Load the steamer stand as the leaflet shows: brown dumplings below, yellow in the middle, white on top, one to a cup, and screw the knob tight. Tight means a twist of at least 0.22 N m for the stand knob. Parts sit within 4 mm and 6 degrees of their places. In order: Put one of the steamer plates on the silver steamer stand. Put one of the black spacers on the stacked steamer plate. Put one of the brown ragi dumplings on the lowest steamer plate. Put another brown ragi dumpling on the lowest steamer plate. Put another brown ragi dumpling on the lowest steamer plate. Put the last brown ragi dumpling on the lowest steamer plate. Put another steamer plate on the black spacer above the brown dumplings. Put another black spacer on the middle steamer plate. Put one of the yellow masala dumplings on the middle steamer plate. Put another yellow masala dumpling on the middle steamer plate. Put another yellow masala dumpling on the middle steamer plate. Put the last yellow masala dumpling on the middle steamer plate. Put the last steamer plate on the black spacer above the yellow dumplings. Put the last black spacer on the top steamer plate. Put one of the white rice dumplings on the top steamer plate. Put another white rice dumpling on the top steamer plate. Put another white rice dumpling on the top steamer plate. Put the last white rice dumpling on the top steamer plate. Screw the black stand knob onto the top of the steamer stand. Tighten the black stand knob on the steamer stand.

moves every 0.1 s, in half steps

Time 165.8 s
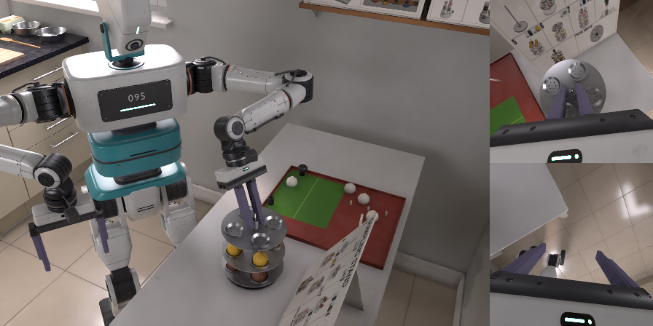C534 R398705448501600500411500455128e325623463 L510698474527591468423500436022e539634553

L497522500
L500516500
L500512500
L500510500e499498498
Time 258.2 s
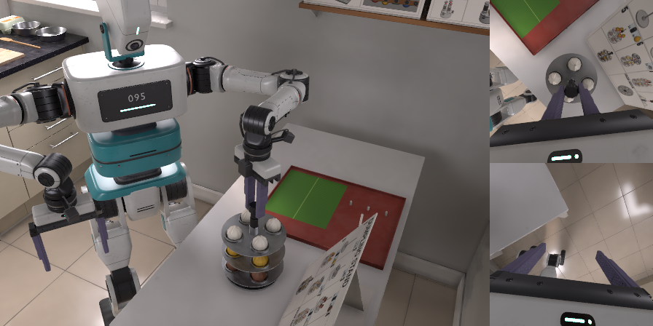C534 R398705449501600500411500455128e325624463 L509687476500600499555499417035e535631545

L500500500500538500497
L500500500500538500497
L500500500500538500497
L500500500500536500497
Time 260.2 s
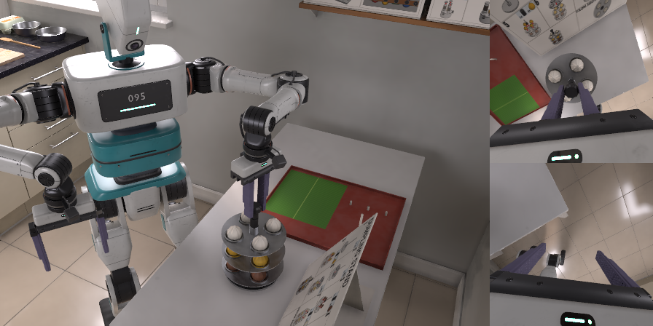C534 R398705449501600500411500455128e325624463 L509687475500600500427500432035e535632545

L499500498500538500500
L499500498500538500500
L499498498500538500500
L499498498500538500500
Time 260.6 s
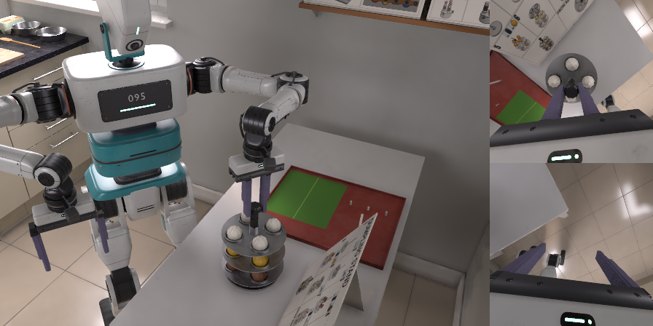C534 R398705449501600500411500455128e325624463 L508687475500600500409500459035e535632544

L499498498500536500500
L500498500500536500500
L500498500500538500497
L500498500500538500497
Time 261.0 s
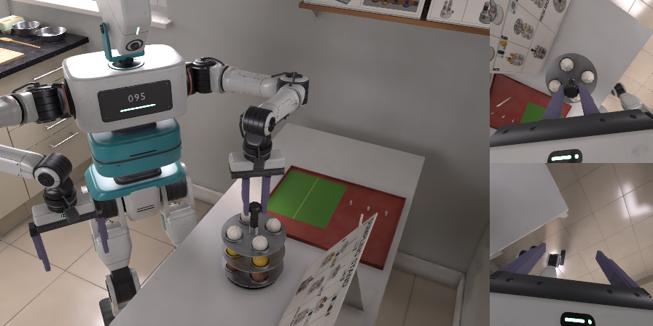C534 R398705448501600500411500455128e325624463 L508687475499600500401499486035e535633544

L499498498500536500497
L499498498500536500497
L499498498500538500500
L497498500500538500497
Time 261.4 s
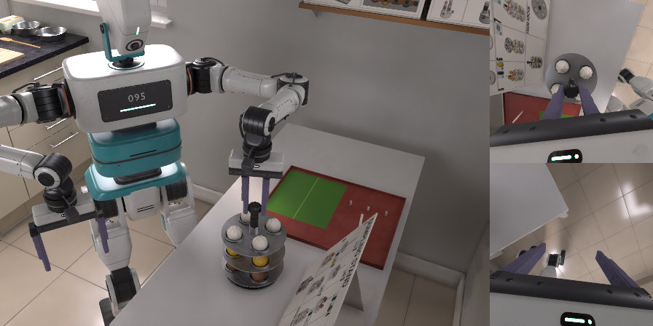C534 R398705449501600500411500455128e325624463 L508687475500600500401500515035e534633544

L497498500500538500500
L498498501500538500497
L498498501500536500497
L498498501500536500497
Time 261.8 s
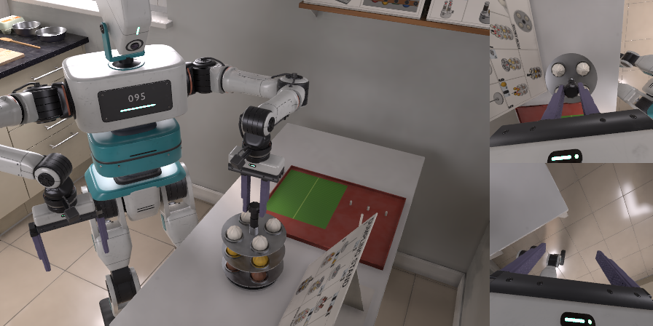C534 R398705448501600500411500455128e325624463 L508688475500600500409500542035e535633544

L498498501500538500497
L498498501500538500497
L498498501500538500497
L498498501500538500500
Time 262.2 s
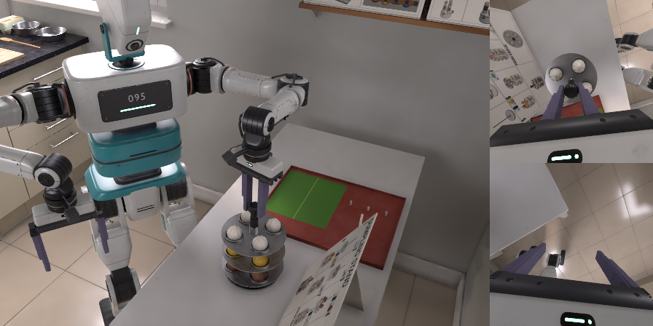C534 R398705448501600500411500455128e325624463 L508688475500600500423500564035e535634544

L497498500500536500500
L497498500500536500500
L497498500500538500500
L498498501500538500497
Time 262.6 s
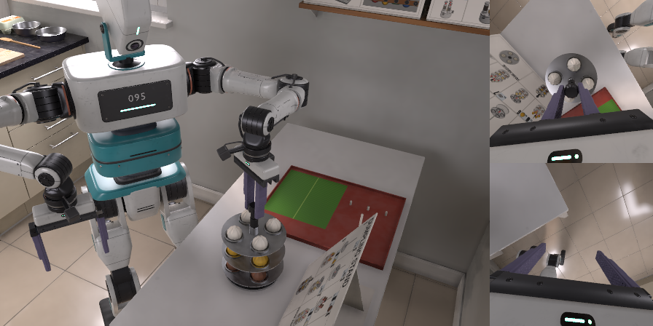C534 R398705449501600500411500455128e325624463 L507688475500600501447500585035e534634544

L497498502500538500500
L497498502500538500497
L498496501501536502500
L498496501501536502500
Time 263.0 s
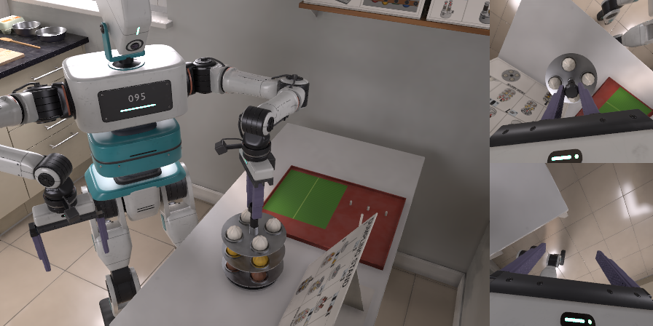C534 R398705448501600500411500455128e325624463 L507688475500600501474499596035e535634544

L498498501500538500500
L498498501500538500497
L498498501500538500497e499492498
L498498501500536500497
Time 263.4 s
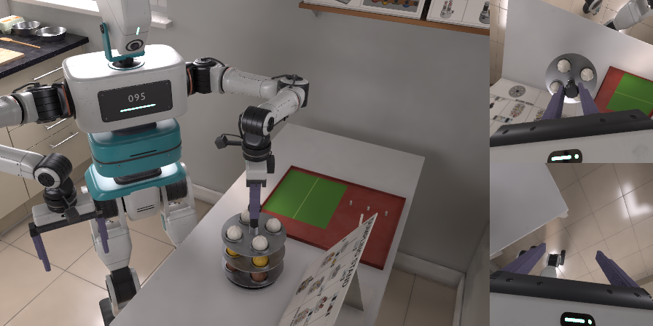C534 R398705448501600500411500455128e325624463 L507688476500600501499499600035e535634544

L498498501500536500497
L498498501501538502497
L498498501501538502497
L498498501500538500500
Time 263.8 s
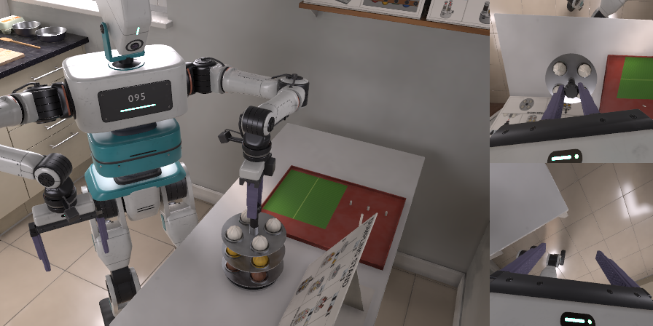C534 R398705448501600500411500455128e325624463 L507688476500600501531499595035e535634544

L498498501500538500497
L498498501500536500497
L498498501500536500497
L498498501500538500500
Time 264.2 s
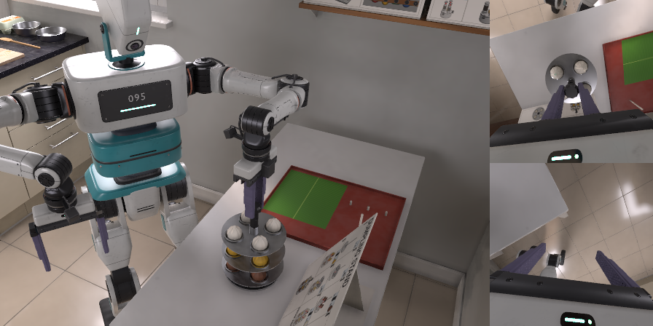C534 R398705448501600500411500455128e325624463 L507688476500600501553499585035e535634544

L498498501500538500497
L498498501500536500497
L498496501500536500497
L498496501500538500500
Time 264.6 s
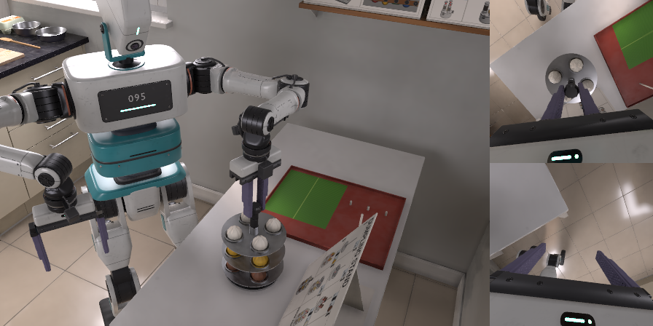C534 R398705448501600500411500455128e325624463 L507688476501600500577499564035e535634544

L498496501500538500497
L498496501501538502497
L498496501501538502500
L498496501500536500500
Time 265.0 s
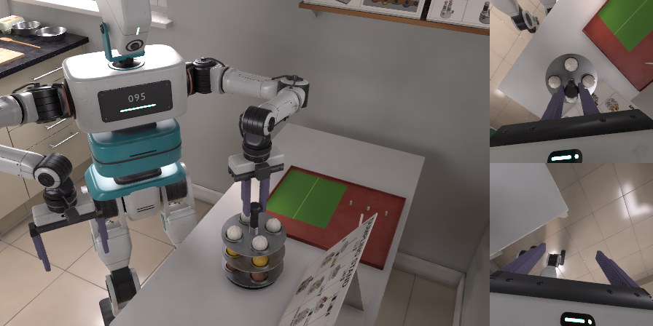C534 R398705448501600500411500455128e325624463 L508688476500600501592499538035e535635544

L498496501500536500500
L498496501500538500497
L498496501500538500497
L498498501500532500500
